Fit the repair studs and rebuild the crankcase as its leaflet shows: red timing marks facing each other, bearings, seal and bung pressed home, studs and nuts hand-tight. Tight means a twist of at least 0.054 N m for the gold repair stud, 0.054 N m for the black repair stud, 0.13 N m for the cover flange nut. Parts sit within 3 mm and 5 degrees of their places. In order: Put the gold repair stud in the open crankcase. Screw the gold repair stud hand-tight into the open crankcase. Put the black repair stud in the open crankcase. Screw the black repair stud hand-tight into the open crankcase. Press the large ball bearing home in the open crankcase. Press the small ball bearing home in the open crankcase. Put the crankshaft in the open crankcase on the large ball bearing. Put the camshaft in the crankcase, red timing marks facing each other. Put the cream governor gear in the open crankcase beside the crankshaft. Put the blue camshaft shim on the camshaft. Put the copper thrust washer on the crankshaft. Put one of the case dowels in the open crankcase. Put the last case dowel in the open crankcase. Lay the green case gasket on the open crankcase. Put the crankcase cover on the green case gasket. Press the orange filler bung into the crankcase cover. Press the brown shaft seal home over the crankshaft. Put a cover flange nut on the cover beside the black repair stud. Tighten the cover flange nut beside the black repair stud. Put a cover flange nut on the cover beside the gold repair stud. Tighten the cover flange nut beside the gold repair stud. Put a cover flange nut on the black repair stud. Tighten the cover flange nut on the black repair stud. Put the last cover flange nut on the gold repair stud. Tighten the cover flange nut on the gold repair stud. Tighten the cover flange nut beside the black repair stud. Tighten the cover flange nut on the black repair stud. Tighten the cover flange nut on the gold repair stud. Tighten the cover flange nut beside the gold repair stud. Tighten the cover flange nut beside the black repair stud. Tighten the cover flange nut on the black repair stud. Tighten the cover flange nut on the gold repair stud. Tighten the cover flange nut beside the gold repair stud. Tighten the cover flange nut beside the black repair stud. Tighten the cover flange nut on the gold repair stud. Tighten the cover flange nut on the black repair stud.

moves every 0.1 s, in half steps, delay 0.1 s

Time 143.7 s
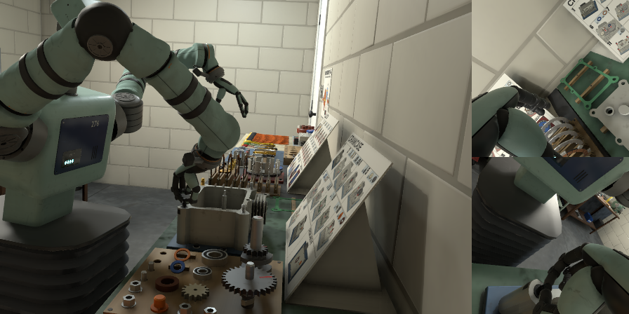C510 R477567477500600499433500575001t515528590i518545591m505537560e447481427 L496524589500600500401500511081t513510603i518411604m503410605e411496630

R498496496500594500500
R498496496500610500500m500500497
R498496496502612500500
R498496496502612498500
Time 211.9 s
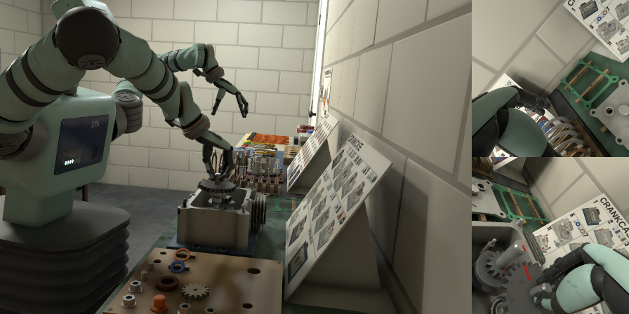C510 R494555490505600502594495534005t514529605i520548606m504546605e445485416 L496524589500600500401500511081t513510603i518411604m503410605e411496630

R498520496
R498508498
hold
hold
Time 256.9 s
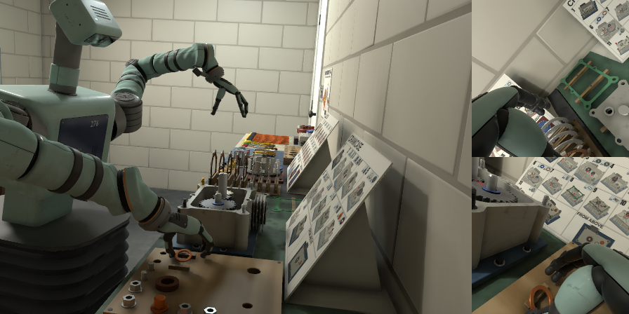C510 R483583450504591541599489513045t513511605i517569606m504568606e414515377 L496524589500600500401500511081t513510603i518411604m503410605e411496630

Rt500502500i500496500m500498500
R498498500t500502500i500496500m500497500
Rt500506500i500495500m500496500
Rt500511499i500493499m500495499
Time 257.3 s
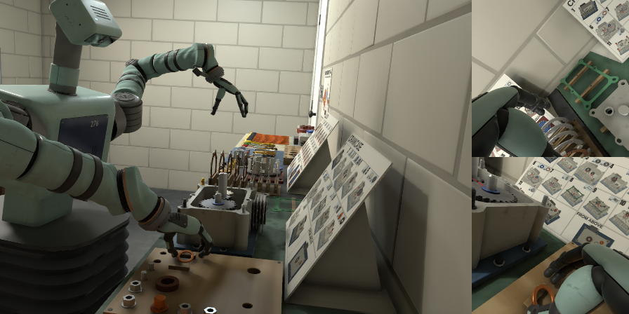C510 R483583450504591541599489513039t513514604i517565606m504565605e414515377 L496524589500600500401500511081t513510603i518411604m503410605e411496630

Rt500501500i500499500m500499500
Rt500497500
R498498498t501494500
Rt501495500
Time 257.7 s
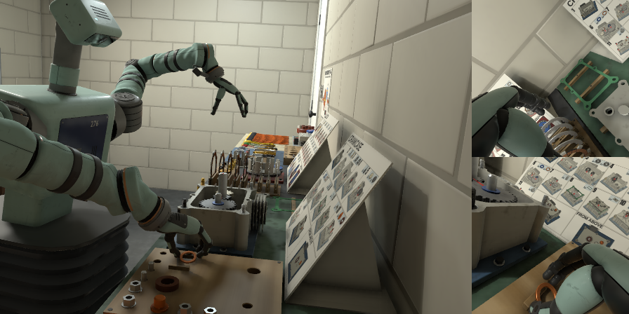C510 R483583450504591541599489513032t512518604i517562605m504563605e414515377 L496524589500600500401500511081t513510603i518411604m503410605e411496630

R498500498t500498500
R500500498
R500498498t500501500
hold
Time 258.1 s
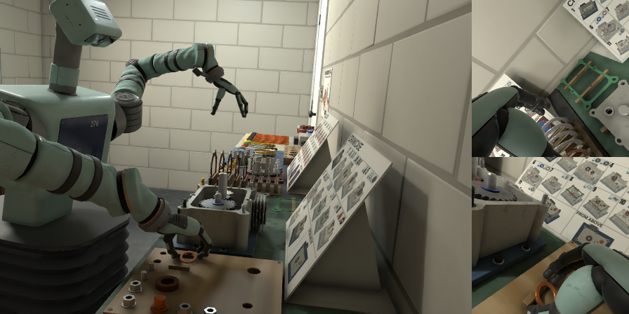C510 R483584449504591541599489513037t513514604i517564606m504564605e414515377 L496524589500600500401500511081t513510603i518411604m503410605e411496630

hold
R498498498492508501500
R500498496484514501500
R500496498488510499500
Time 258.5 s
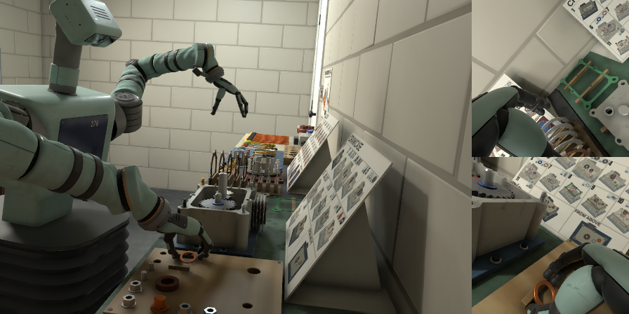C510 R483584449505593537599490510036t513515604i517564606m504564605e414515377 L496524589500600500401500511081t513510603i518411604m503410605e411496630

hold
hold
hold
R498500500t500505500i500494500m500495500
hold
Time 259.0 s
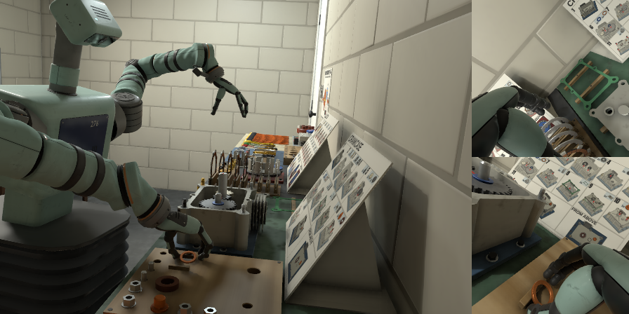C510 R483584448507594534599490507036t513515604i517564606m504564605e415516378 L496524589500600500401500511081t513510603i518411604m503410605e411496630

Ri500494500m500495500
Rt499504500i500494500m500495500
Rt499500500i500498500m500499500
Rt500505499i500496499m500499499
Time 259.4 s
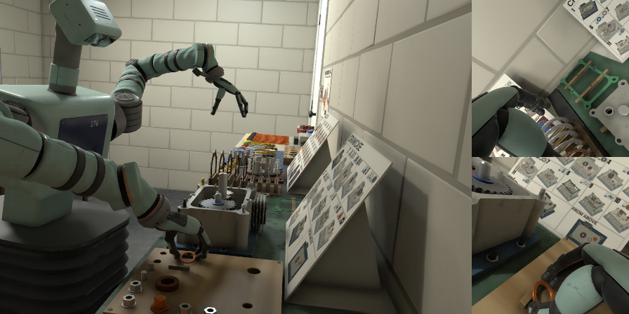C510 R483584448507594534599490507028t513517605i518557606m504558606e415516378 L496524589500600500401500511081t513510603i518411604m503410605e411496630

R498500500t500509498i500495498m500499499
hold
Ri500495499m500497500
Rm500497499
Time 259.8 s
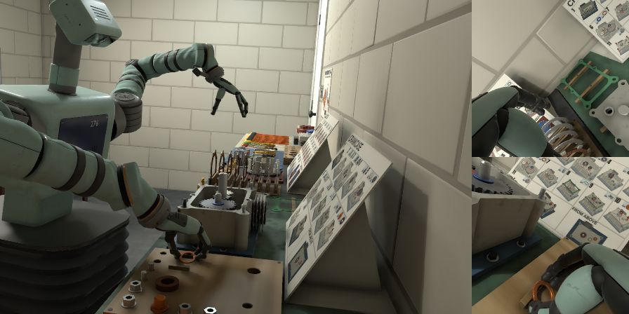C510 R483584448507594534599490507027t513518604i518557605m504559605e415516378 L496524589500600500401500511081t513510603i518411604m503410605e411496630

R500500500502498500500t500508499
R500498502506484500500i500494499
R500498502510470499500
R500498502508478497500
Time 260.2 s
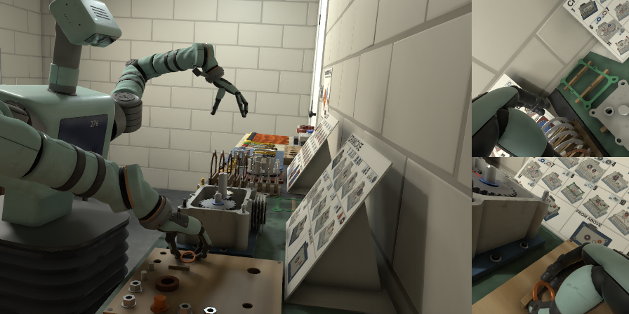C510 R483584449503593537598490515026t513518604i518556606m504558605e415515378 L496524589500600500401500511081t513510603i518411604m503410605e411496630

hold
hold
hold
Rt500504499i500498499m500499500
Rt501500500i500499500m500499500
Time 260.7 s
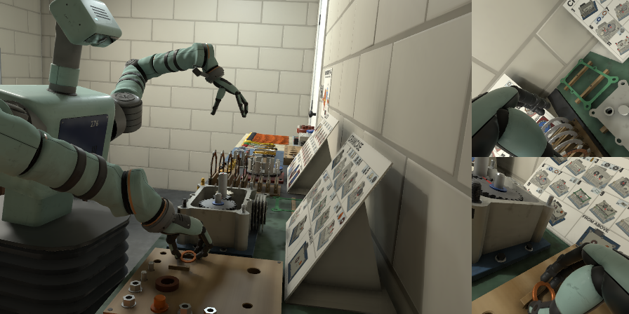C510 R484584449502592540597489522026t513518604i518556606m504558605e415514378 L496524589500600500401500511081t513510603i518411604m503410605e411496630

Rt500499500i500501500m500501500
Rt500498500i500502500m500502500
Rt500497500i500502500m500503500
Rt500496500i500503500m500503500
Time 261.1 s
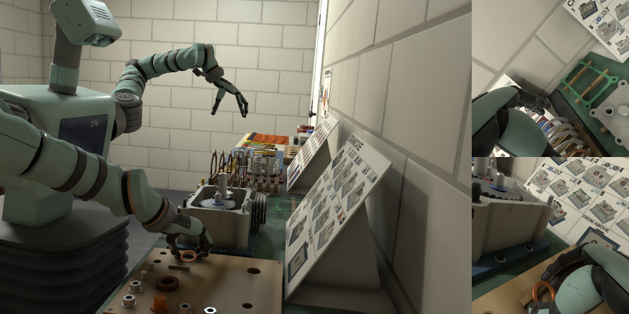C510 R484584449502592540597489522029t513517604i518558606m504560605e415514378 L496524589500600500401500511081t513510603i518411604m503410605e411496630

Rt500494500i500507500m500504500
Rt499494500
Rt499494500
Rt498495500m500501500
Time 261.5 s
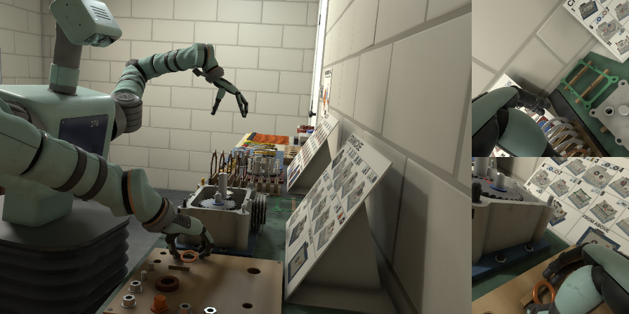C510 R484584449502592539597489522037t514514604i518564606m503563605e415514378 L496524589500600500401500511081t513510603i518411604m503410605e411496630

R498498498494504500500m500501500
R496500498486512501500t498496501i499500500
R496500498482516501500
R496500498480516501500e523496512
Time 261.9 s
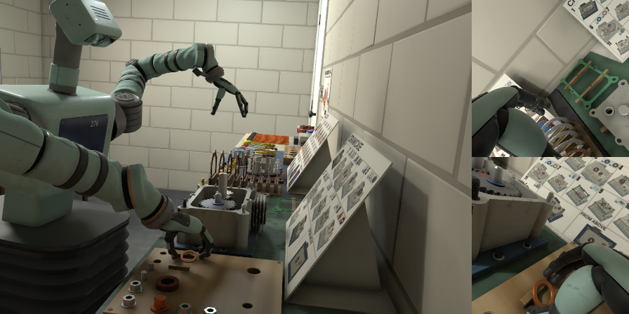C510 R483584449503594533598491517040t514513604i518565606m503564605e416514378 L496524589500600500401500511081t513510603i518411604m503410605e411496630

R496500500484514499500
R496500500492508499500t497496500
R496500498498502500500
hold
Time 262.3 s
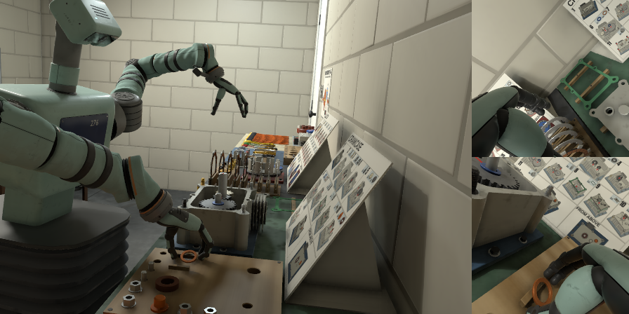C510 R483584449505597524599493510040t512512605i517565606m503565605e419513380 L496524589500600500401500511081t513510603i518411604m503410605e411496630

hold
R498500498506500498500
R498498498512500497500
R498498498510500499500t499497500
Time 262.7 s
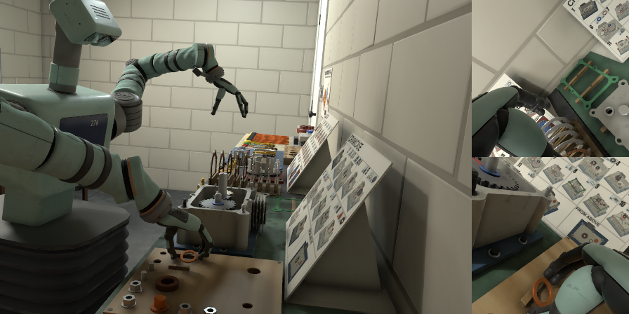C510 R483584449505596526599492509041t512512605i517565606m503565605e418513379 L496524589500600500401500511081t513510603i518411604m503410605e411496630

Rt500498500
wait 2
Rt501501500i500499500
R500500498t501506499i500496499m500499500
R500502498t502512499i500492499m500497500
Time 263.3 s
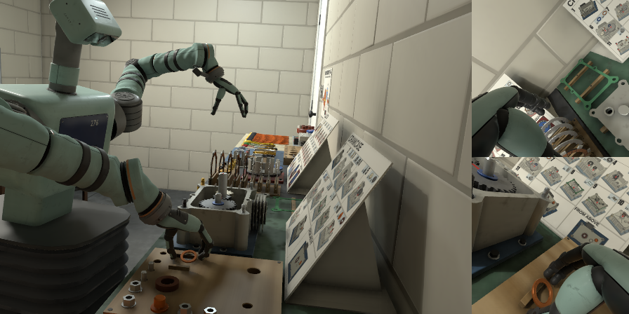C510 R483584449505595529599492509041t511511605i517565606m503565605e417514379 L496524589500600500401500511081t513510603i518411604m503410605e411496630

Rt502518497i500489498m500495499
Rt501516497i500490498m500494499
Rt499497501i500504501m500501501
Rt499495501i500505501m500502501
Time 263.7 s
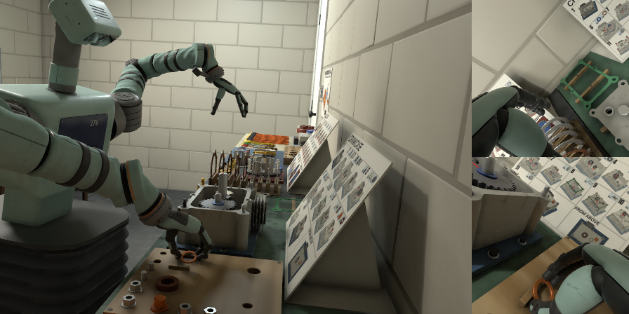C510 R483584448505595529599492509027t513521604i518559605m503560605e417514379 L496524589500600500401500511081t513510603i518411604m503410605e411496630

Rt499494501i500505501
Rt499494501i500502500
Rt500499501m500494500
Rt501506500m500496501
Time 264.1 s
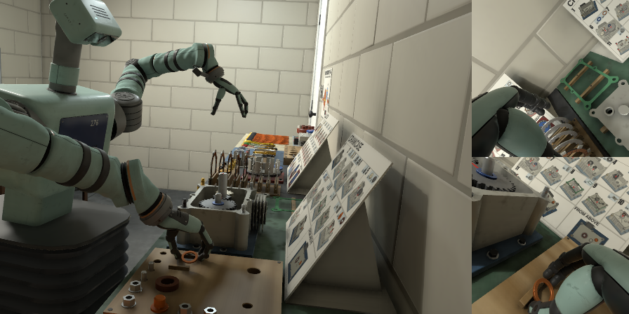C510 R484584448505595529599492509032t513518604i518564606m503562605e417514379 L496524589500600500401500511081t513510603i518411604m503410605e411496630

Rt500508500m500496501
Rt500509500m500496501
Rt499510499m499496501
R498502500t499513498
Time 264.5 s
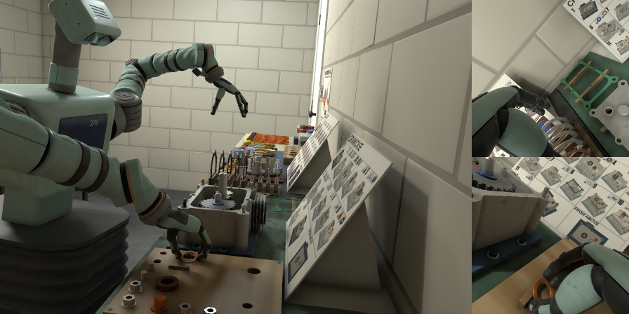C510 R483584448506595529599491509029t514521605i518564605m503560607e417514379 L496524589500600500401500511081t513510603i518411604m503410605e411496630

Rt499514498m499495500
Rt498514497
Rt498514497m500495500
Rt497514497
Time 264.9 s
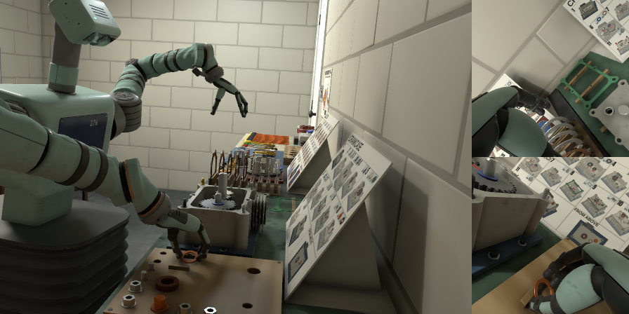C510 R483583449506595529599491509027t513523606i518564605m502561608e417514379 L496524589500600500401500511081t513510603i518411604m503410605e411496630

hold
hold
Rt498513497
Ri500496500m500496500
Rt498511498
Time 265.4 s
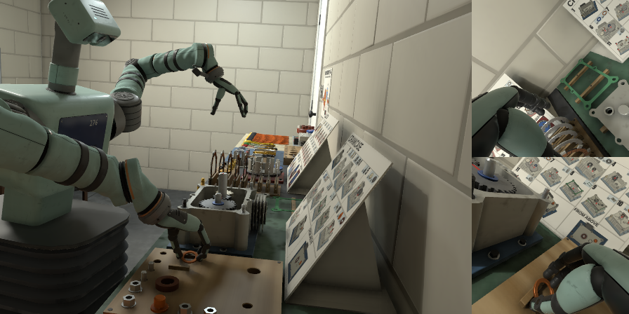C510 R483583449506595529599491509026t513523606i518563605m502561608e417514379 L496524589500600500401500511081t513510603i518411604m503410605e411496630

Ri500497500
Rt497510498i500496500
Rt497508498i500495499
Rt497506499i500494499m500498500
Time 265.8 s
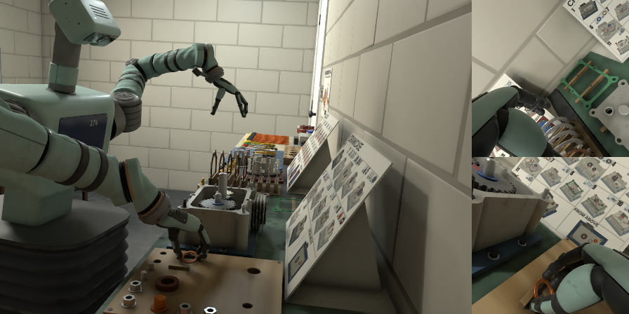C510 R483583449506595529599491509026t512523606i518561606m502561608e417514379 L496524589500600500401500511081t513510603i518411604m503410605e411496630

Rt497505499
Rt497504499i500495499
Rt497503499i499496499
hold
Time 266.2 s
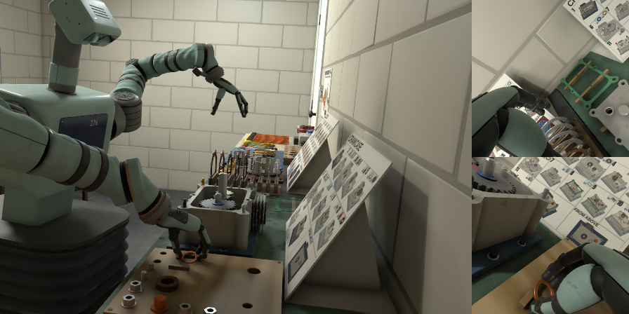C510 R483583449506595529599491509026t511521606i518559605m502561608e417514379 L496524589500600500401500511081t513510603i518411604m503410605e411496630

hold
hold
R498500498t498506499i501502500
R498494498i501503500
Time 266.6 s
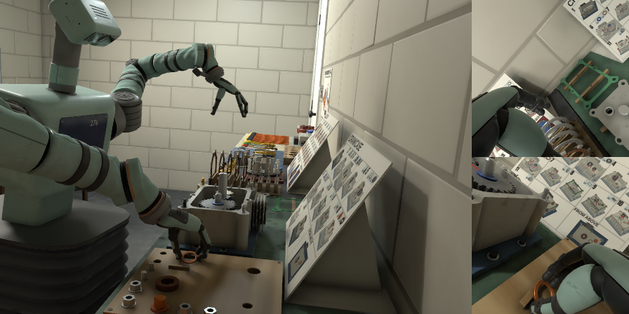C510 R483583449506595529599491509027t510521606i517559605m502561608e417514379 L496524589500600500401500511081t513510603i518411604m503410605e411496630

R498488498t499508499i502504501
R498480498t499508499i501501501
R498476498i500499500m500498500
R498478498t500502499
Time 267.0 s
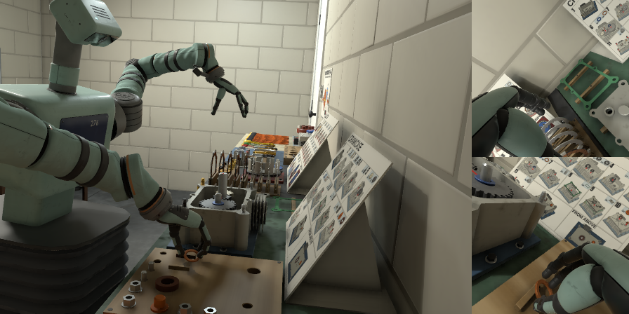C510 R483581448505595529599492509024t509526606i519562606m502562609e416512379 L496524588500600500401500511081t513510603i518411604m503410605e411496630

Rt500498500
Ri499499500
Rt500497500m500499500
Rt501497500m500499500
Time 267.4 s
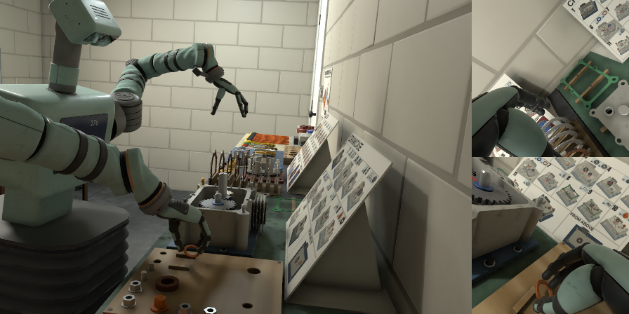C510 R483579448505595529599492509024t509524606i518560605m502561609e415511379 L496524589500600500401500511081t513510603i518411604m503410605e411496630

R498496500500498498500t501499500
R494498502496488494500t501503499
R498498500500500500500t501505499
hold
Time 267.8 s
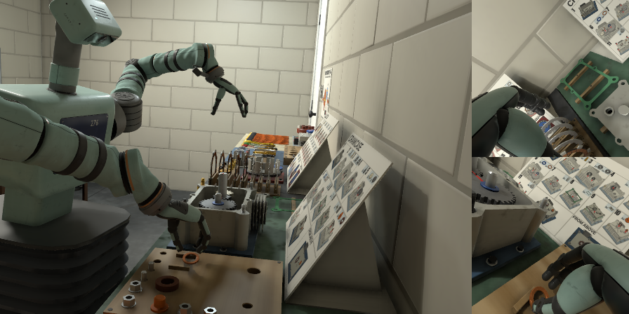C510 R483579448506596528599490513023t510524605i518560606m502560609e415511379 L496524589500600500401500511081t513510603i518411604m503410605e411496630

Rt500504499
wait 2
Rt500501500
Rt500498501i500503501m500499499
Rt500489502i499511501m501488492
Rt501475502i497521501m503477476
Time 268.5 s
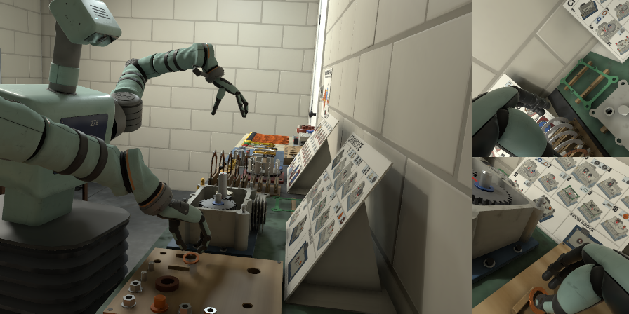C510 R484579448506595529599491510019t510528604i518560606m502560609e415511379 L496524589500600500401500511081t513510603i518411604m503410605e411496630

Rt503468500i496522499m503478462
Rt503473498i496518497m502489463
Rt502481497i498510497m501498480
Ri499505498m500500493
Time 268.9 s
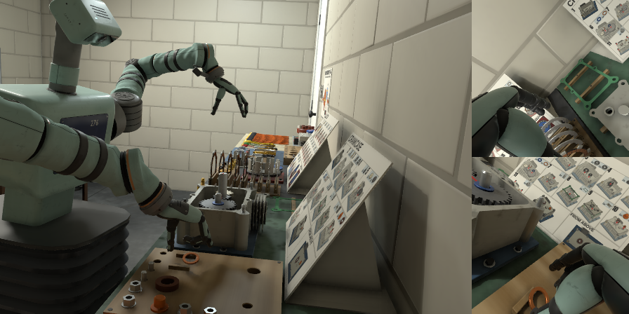C510 R484579448506595529599491510048t512499606i514584606m505536572e415511379 L496524589500600500401500511081t513510603i518411604m503410605e411496630

Rm500500496
Rt500502500i500499500
Rt500508500i500494502
Rt500512496i500489497
